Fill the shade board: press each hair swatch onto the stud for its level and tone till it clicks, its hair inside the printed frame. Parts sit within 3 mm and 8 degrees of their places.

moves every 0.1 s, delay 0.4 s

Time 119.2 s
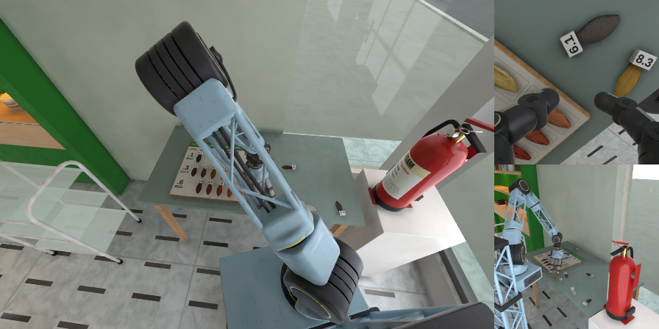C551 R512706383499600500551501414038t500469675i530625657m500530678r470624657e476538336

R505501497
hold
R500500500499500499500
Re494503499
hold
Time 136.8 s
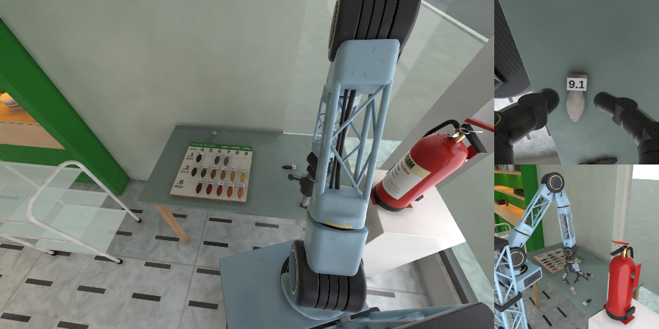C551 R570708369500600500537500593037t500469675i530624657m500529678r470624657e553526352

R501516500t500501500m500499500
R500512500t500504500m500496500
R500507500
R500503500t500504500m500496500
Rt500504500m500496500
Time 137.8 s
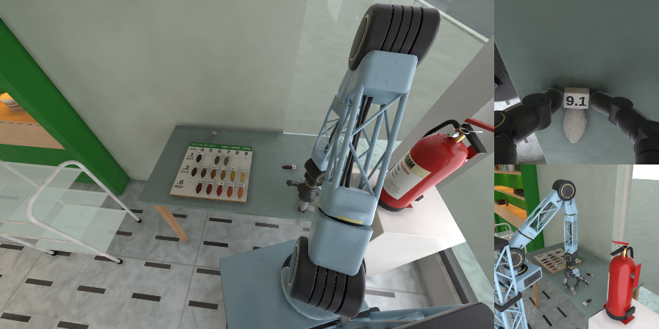C551 R570720369500600500536500593027t500474675i530624657m500524678r470624657e570535359

R500496500t500514495i500492506m500479492r500493506
R500492500i500492506r500492506
R499484501500501499500t500515495i500492506m500480492r500492506
R496478504500502500500i500492505r500492506
R490478510500505500500i500492505r500492505e450485492
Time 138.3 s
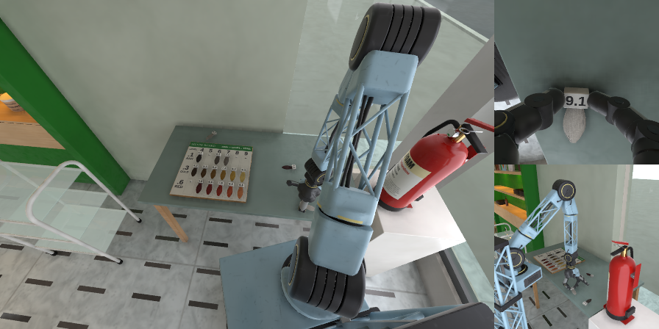C551 R570719369499600500536500593023t500475676i530620661m500521677r470620661e570535359

R486483515500508500500t500514495i500492505r500492505e451490495
R484486519499509499500i500492505r500493504e456494496
R478489523499511499500i500492505r500492504e459497497
R472492529500514500500i500491504e461501500
R467495534500517500500i500494503r500494503e463504502
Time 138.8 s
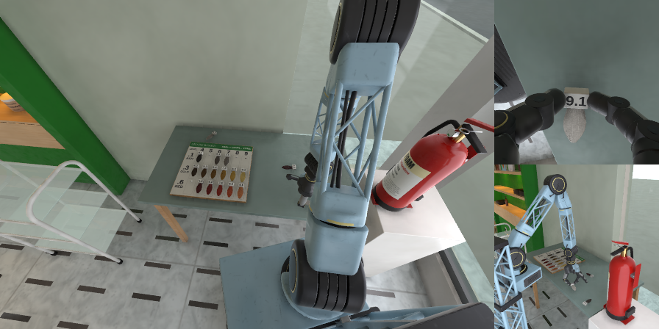C551 R567710371499600501541500591022t500476675i530607669m500521677r470608670e555528355

R465498536500518500500i500496502r500494502e467506503
R464499537500518500500e465509504
R463501539500519500500e458513505
R462501542500521500500e453517506
R461501543501522500500
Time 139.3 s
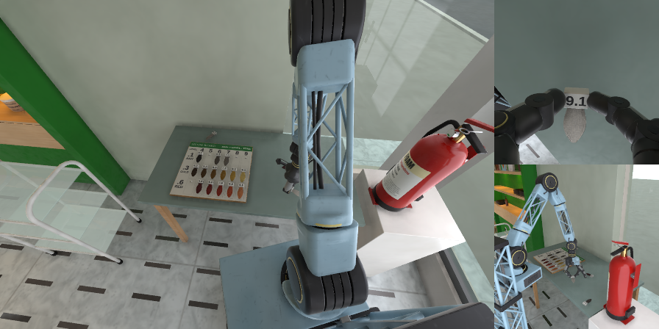C551 R554706386500600500562500578022t500476675i530596676m500521677r470598675e534527354

R461500544501522500500
R459500544501522500500
R457500545501522500500
R456501544501522500500
R458503545501522500500
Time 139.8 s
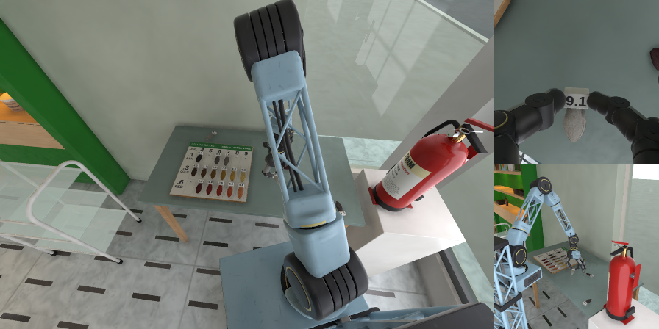C551 R534706407500600500587500550022t500476675i530595677m500521677r470594676e511535356

R459505544501521500500
R461507542501520500500
R468508533501516500500
R478509522501511501500
R489507512501506501500
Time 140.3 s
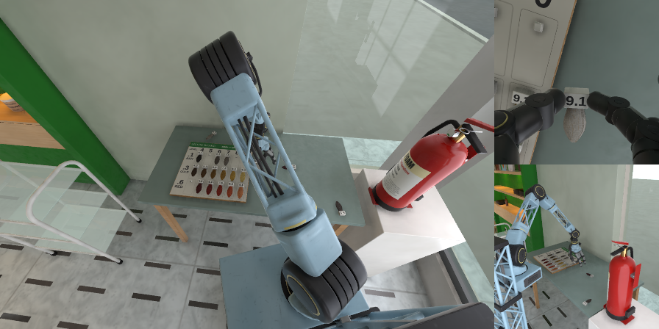C551 R512707431500600500599500512022t500476675i530595677m500521677r470594676e488549358

R496504505
hold
R500500500
hold
R500500500
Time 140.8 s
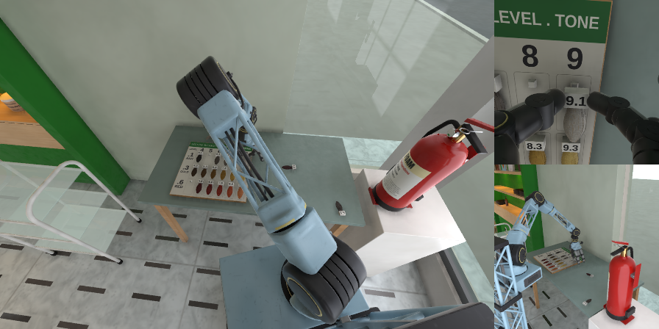C551 R499711443500600500599500490022t500476675i530595677m500521677r470594676e478562361

hold
R500502500500501500500
R501504501
R501506501
R501507501
R500508500
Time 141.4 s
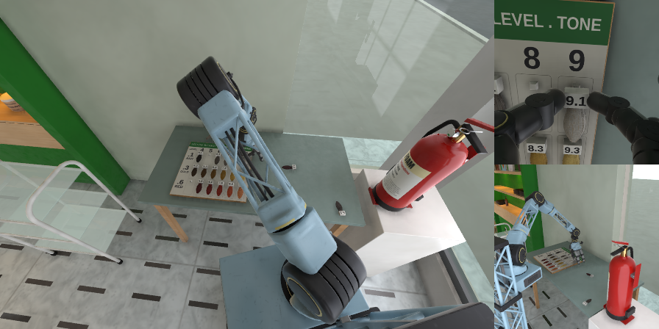C551 R499711444500600500600500490022t500476675i530595677m500521677r470594676e478562362

R500509500
R500508500e496508502
R500507500e496507502
hold
hold
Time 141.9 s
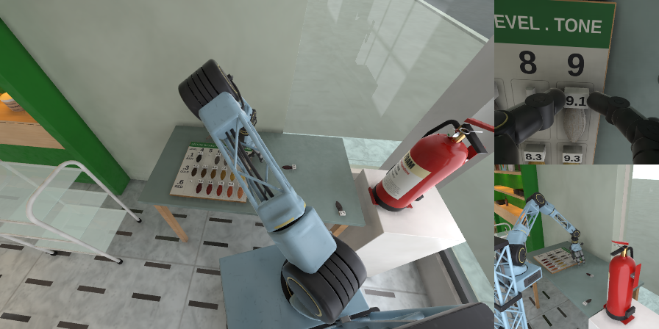C551 R499714444500600500599500489022t500476675i530595677m500521677r470594676e478565363

R501504500
hold
Rt500512496m500481493
R501503500t500506498m500491497
R501502500t500499500m500500501
R501501500m500501500
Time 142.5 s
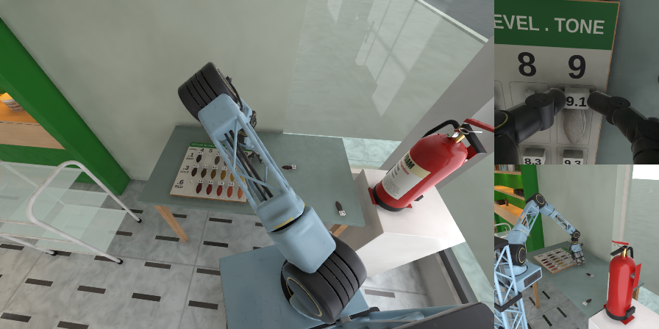C551 R499716444499600500599501489022t500476675i530595677m500521677r470594676e477567364

hold
Rt500500499m500501500
Rt500498500i500504498m500503500r500504498
R500501500
R500499500m500503500
R500496500m500503500
R502490500500499500500m500501500
R505483499500497500500t500498500i500502499m500501500r500502499
R516480497500490500500t500496500i500514492m500503500r500512494
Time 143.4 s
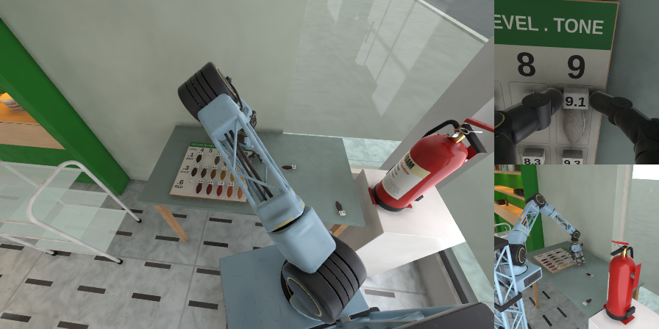C551 R499716444500600500599500489028t500473675i530598675m500524677r470597674e477567364

R530480494500480500500i500518489m500503501r500520489
R543485491499472500500t500497501i500518488r500518489
R550492487499467500500i500513490r500513490
R553497486500465500500i500509493m500501500r500508493
R554498486500464500500r500506495
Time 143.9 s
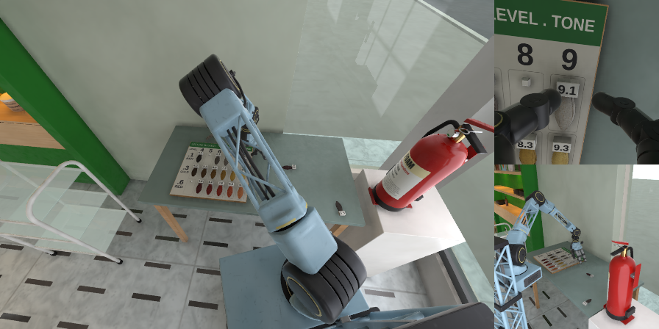C551 R503709443500600501600500500034t500470675i530606671m500528677r470605671e480561362

R556499486500463500500
R557500486500463500500i500501499
R558500486499463500500e551489506
R558502487499462500500
R555503488500463500500
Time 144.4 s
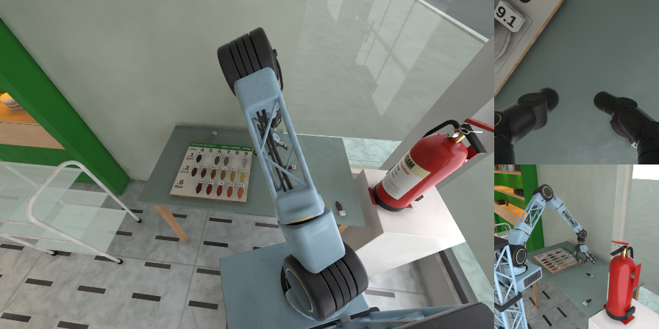C551 R530706437500600500581500558038t500468676i530624658m500530678r470624657e502549366

R549504489500468500500
R540504490500474500500
R524503494500484499500
R512501498500492499500
R503500499
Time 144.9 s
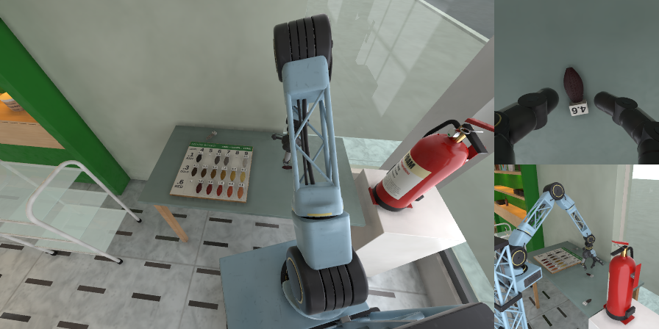C551 R559706430500600500527500596038t500468676i530623658m500530678r470625657e530543369

hold
hold
hold
R500504501
R500510502
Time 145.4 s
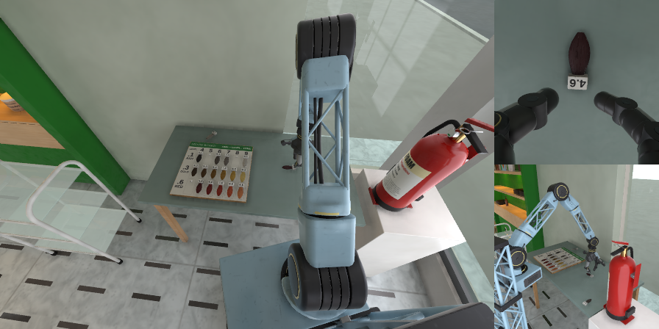C551 R569708428500600500505500600038t500468676i530623658m500530678r470625657e542542369

R500516502
R499520501
R500520500
R500517500t500502500m500498500
R500512500t500506500m500495500
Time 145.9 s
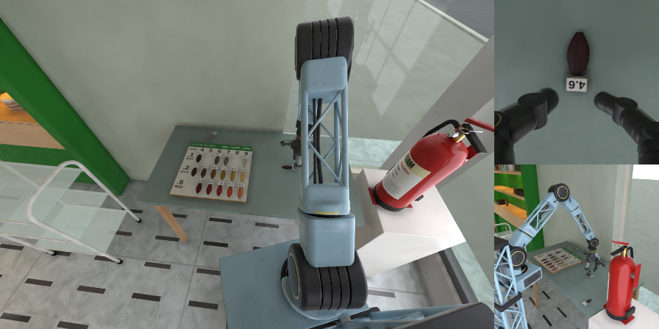C551 R568710428500600500506500600038t500468676i530623658m500530678r470625657e542543370

R500507500
Rt500506500m500495500
R500501500t500506500m500495500
Rt500506500m500495500
Rt500502499m500496499
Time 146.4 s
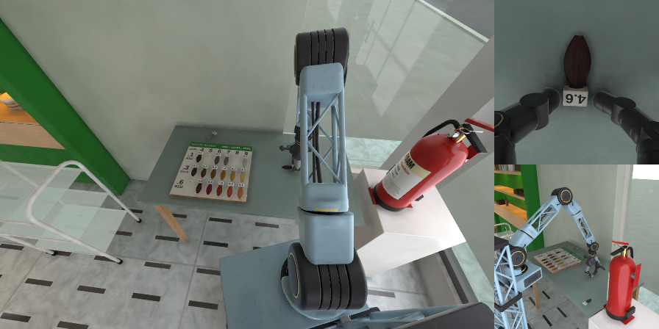C551 R568719428500600500506500600032t500471676i530623658m500527678r470625657e544549375

Rt500507497i500499501m500488496r500495504
Rt500512495i500495504m500480492r500493506
Rt500514494i500491507m500478491r500493506
R501496500t500515495i500492507m500478491r500492506
R500491500t500514495i500492506r500492506
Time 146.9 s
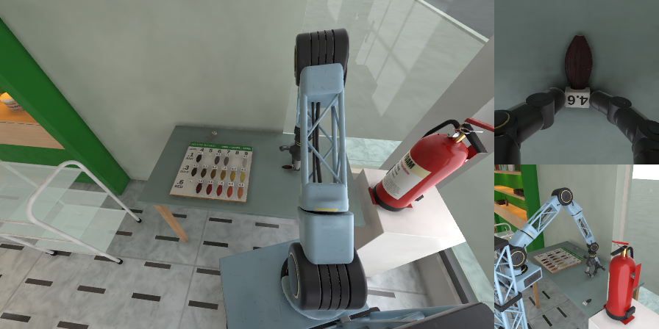C551 R568719428500600500506500600025t500476676i530623658m500524678r470624657e544550376

R497484499i500492505r500492506
R492479498500498500500i500492505r500492505
R479476495500494500500i500492505r500492505
R465477492500489500500i500492505r500493504
R451483491500485500500r500493504
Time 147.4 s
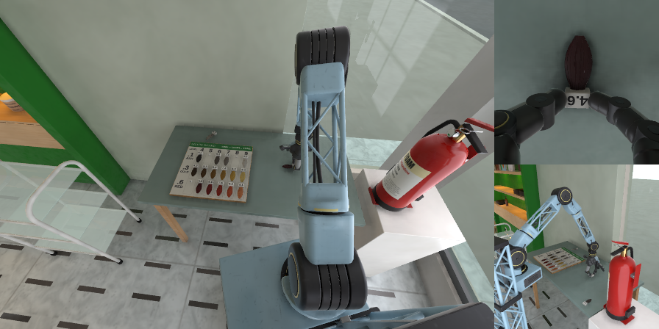C551 R568717428500600500506500600022t500477675i530612667m500522678r470613667e544549375

R442492489499483500500
R438498490499482500500e466494491
R437500490500481500500r500497501
R438500489500481500500
R439501486499482500500r500497501
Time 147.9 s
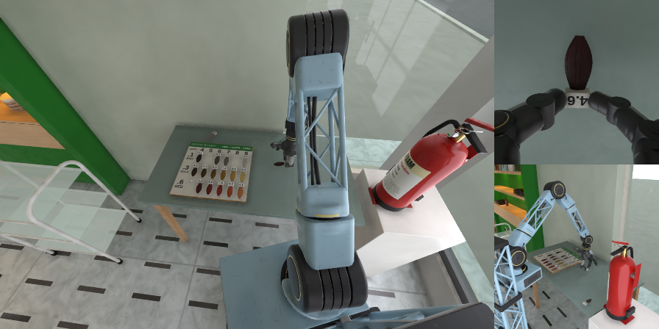C551 R552707425500600501488499599022t500477675i530601674m500522678r470601674e536539367

R439501487499482501500r500497501
R438501489500482501500
R440499490500482500500
R439499489500481500500
R438499488500481500500
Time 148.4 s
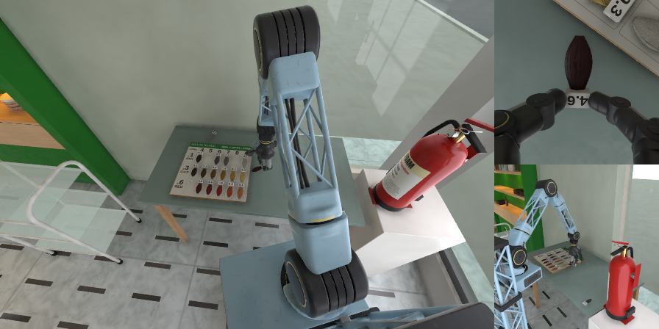C551 R519707419500600500456500590022t500477675i530600675m500522678r470597675e519537362

R438500489500482501500e468504489
R437500489500482501500e468505489
R437500489500482500500e471506490
R438500488500481500500e473507490
R439500487500481501500
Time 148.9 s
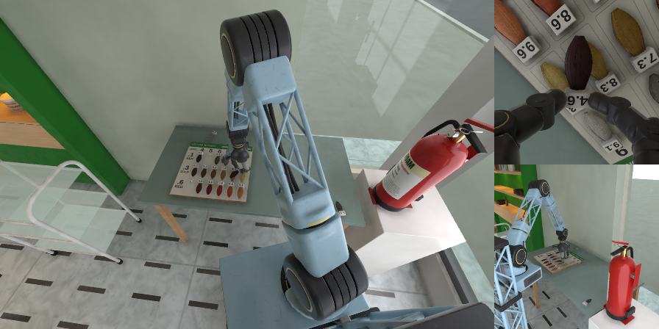C551 R487707413500600500429500570022t500477675i530600675m500522678r470595676e504538357

R437502487500482501500
R438502488500482501500
R440504489501482500500
R447506490501484500500
R459508492500488501500
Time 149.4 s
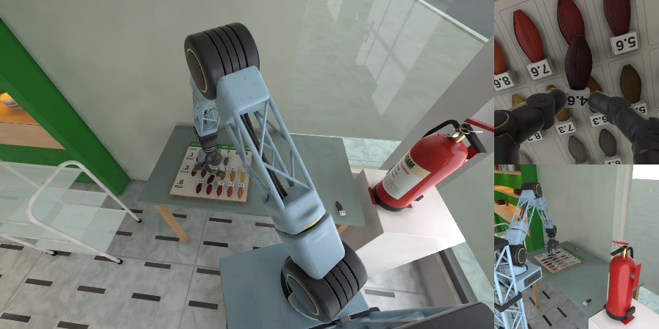C551 R454707407500600500409500542022t500477675i530600675m500522678r470595676e489541351

R473509496500492501500
R487507499500496501500
R495504499
hold
R500500501
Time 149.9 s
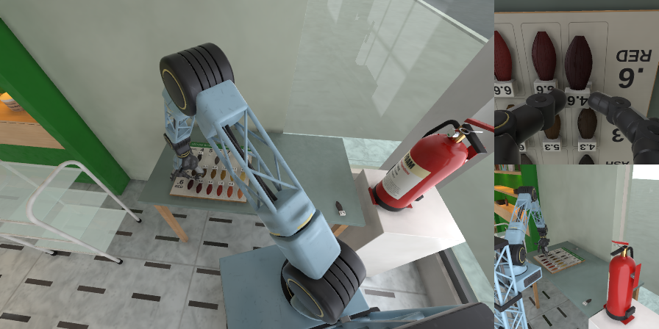C551 R428710401500600500401500516022t500477675i530600675m500522678r470595676e476549349

hold
hold
R501501500500499500500
R502503500
R501506501
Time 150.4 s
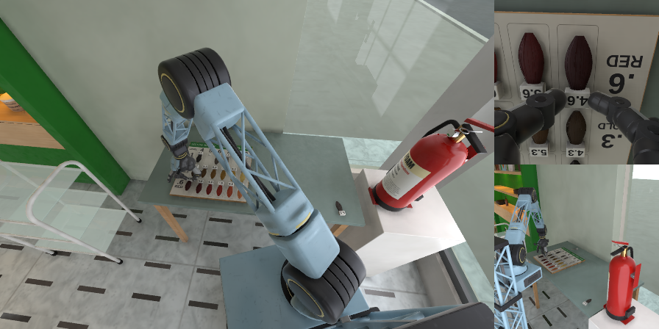C551 R425712401500600500401500514022t500477675i530600675m500522678r470595676e474551349

R501507501
R500507500
R500507500
R500507500
R501505500
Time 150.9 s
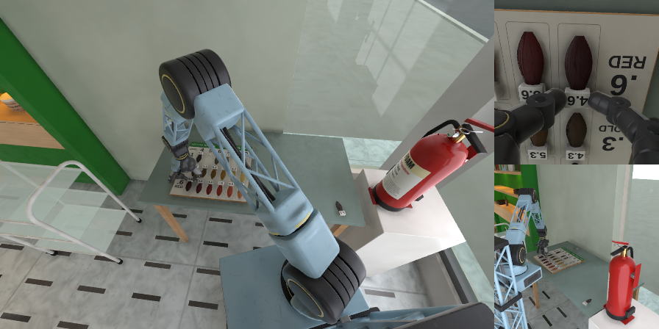C551 R425713402500600500401500513022t500477675i530600675m500522678r470595676e474552350

R501504500
hold
hold
R501502500t500507498m500488496
R501501499t500499500m500499500
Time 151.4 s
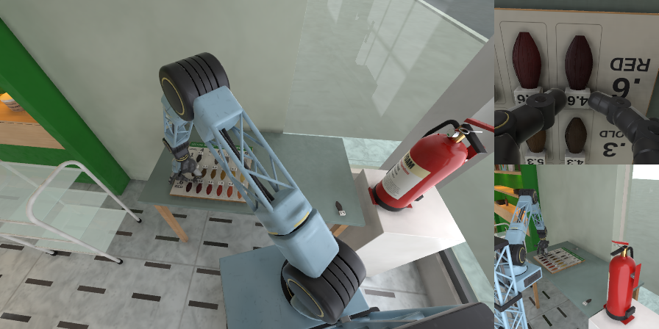C551 R425716402500600500401500513022t500477675i530600675m500523678r470595676e473554351

Rm500501500
R501501500t500499500
Rt500499500
Rt500498500m500501500
R500500500t500497500
R501498500t500497500m500502500
R501494500
R504488500
R508484499500499500500t500497500i500503498m500501500r500504498
R520482497t500496500i500513492m500502500r500515492
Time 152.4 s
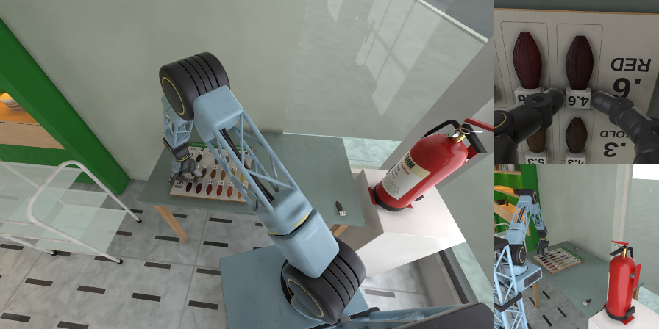C551 R425716402500600500401500513028t500474675i530600675m500526678r470595676e473554351

R533482494500499500500t500496500i500519488m500502500r500520488
R547487492500499500500i500517487m500502500r500519488
R556493491i500511491r500515489
R560499491499499499500i500507494
R561500490499498499500i500505496r500506495e528483502
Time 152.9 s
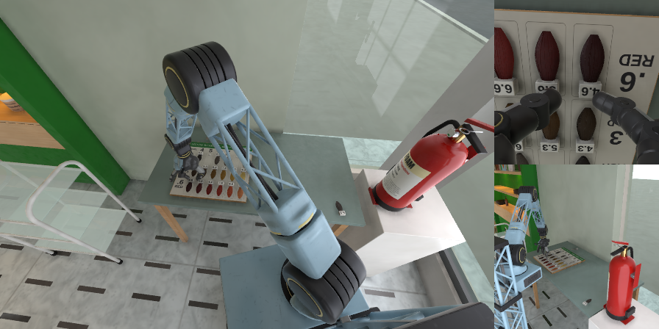C551 R431709401500600500401500512034t500471675i530608670m500528678r470604671e478548349

R562500488500498499500
R562498486500498500500
R562498486r500501499
R563499487499499499500
R564500487499498499500
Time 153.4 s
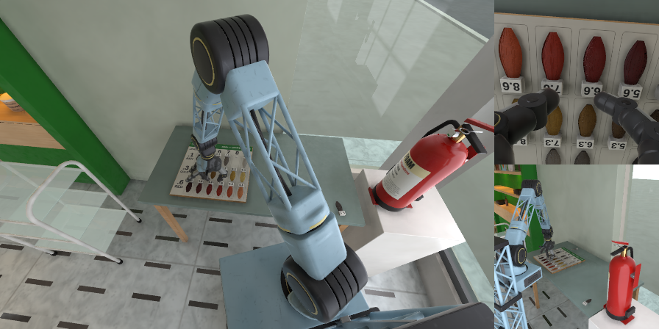C551 R461706396500600500400500509037t500469675i530624658m500529678r470623658e493537349

R565500487
R565499488500499500500
R564499488500498499500
R564499487
R565500485499499499500
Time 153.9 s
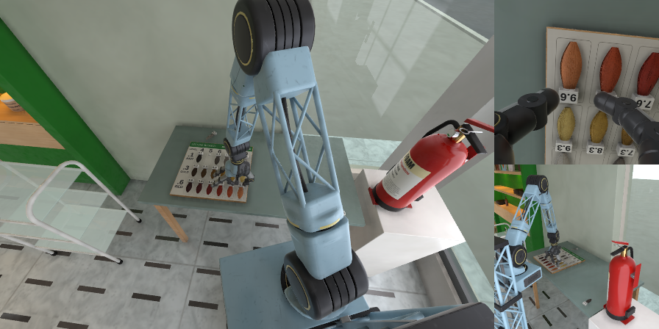C551 R494706389500600500400500506037t500469675i530624657m500530678r470624657e512530351

R565500486500499500500
R563500487500498500500
R560500486e538497495
R558500485500499499500e536497493
R557500485500499499500e539498492
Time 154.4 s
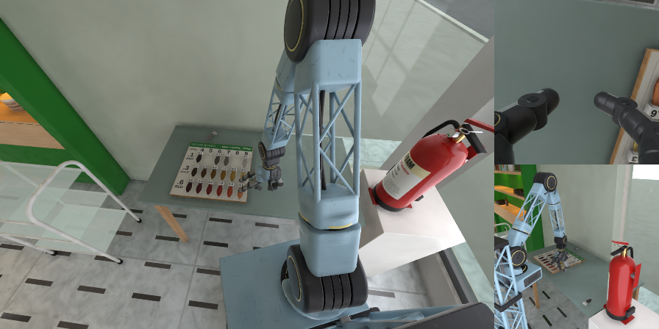C551 R528706382500600500400500503037t500469675i530624657m500530678r470624657e534525352

R559501485500498499500e539499493
R560501484e536500492
R560501481499499500500e535500490
R562501480499499500500e536501488
R565502480500498499500e538503487
